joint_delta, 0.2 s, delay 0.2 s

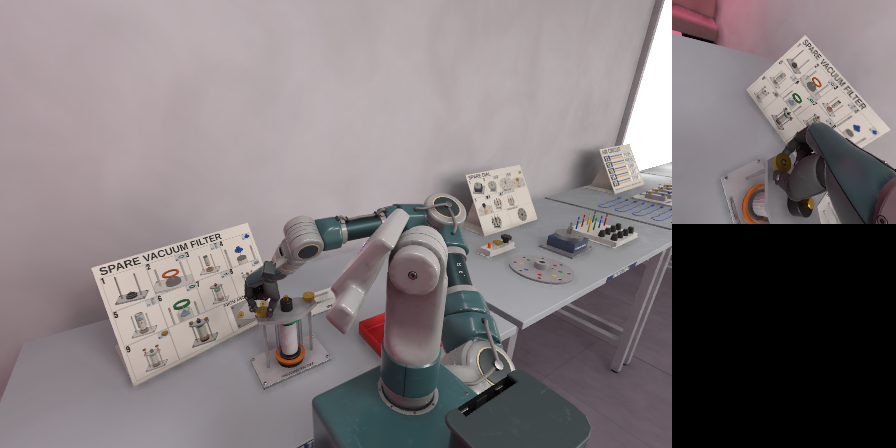R joints 124 30 -97 113 93 -64 53, 456 65 178, -1 0 -100, 81 58 -1, 7, tips 15 36 123, 15 73 124, 6 44 68, -10 40 60, -21 40 54. Torso joints 564. Base. Camera -204 253 657, 80 -47 -37, -51 -86 -2

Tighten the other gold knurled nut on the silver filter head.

R529466481503467455656493t507546469i511445469m500500496r500501496l500500498 B500500500
